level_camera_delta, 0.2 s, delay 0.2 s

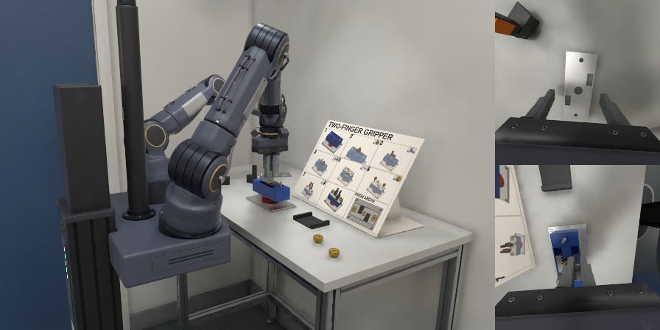R 73 361 1329, 0 100 0, -86 0 -50, 9. L 112 437 1714, 0 100 0, -13 0 99, 78. Base. Camera 1326, 0 24 97, 100 0 0

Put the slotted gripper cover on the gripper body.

R500507500501499500491 B500500500
